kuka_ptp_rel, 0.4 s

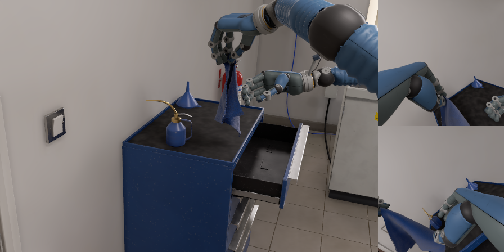R joints 114 97 58 105 -42 -14 21, 678 -552 347, 47 81 -34, 86 -50 0, 50, tips 26 37 198, 37 113 199, 7 113 199, -22 114 194. L joints 120 -12 79 65 71 50 -98, 751 -383 531, 28 -34 -89, -90 24 -38, 0, tips 26 -63 198, 37 -85 201, 7 -80 198, -22 -81 194. Torso joints 333. Camera 411 1042 840, 30 -88 -37, -94 -33 4

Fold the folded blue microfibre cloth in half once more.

R: PTP_REL {A1 0.01, A2 -0.03, A3 -0.03, A4 -0.03, A5 0.08, A6 0.00, A7 -0.07}
R: GRIP(49.5)
L: PTP_REL {A1 0.01, A2 0.06, A3 -0.04, A4 0.16, A5 -0.08, A6 0.01, A7 0.14}
